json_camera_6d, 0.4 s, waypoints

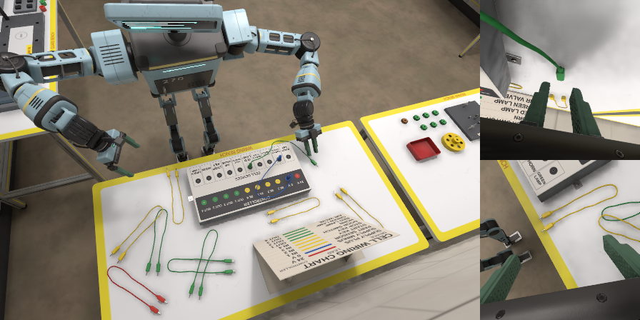R -392 -1 924, 41 42 81, 0 89 -46, 110. L 339 -38 1182, 29 90 34, 88 -39 27, 28. Base. Camera 1056, 7 -46 -88
{"right": {"position": [-0.392, -0.001, 0.924], "rotation": [0.913, -0.193, -0.361, 0.004, 0.886, -0.463], "gripper": 0.110}, "left": {"position": [0.339, -0.038, 1.182], "rotation": [-0.370, -0.218, 0.903, 0.883, -0.385, 0.269], "gripper": 0.028}, "base": [0.000, 0.000, 0.000]}

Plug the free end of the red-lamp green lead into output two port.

{"right": {"position": [-0.392, -0.001, 0.924], "rotation": [0.913, -0.193, -0.361, 0.004, 0.887, -0.463], "gripper": 0.110}, "left": {"position": [0.350, 0.001, 1.201], "rotation": [-0.376, -0.222, 0.899, 0.878, -0.394, 0.270], "gripper": 0.028}, "base": [0.000, 0.000, 0.000]}
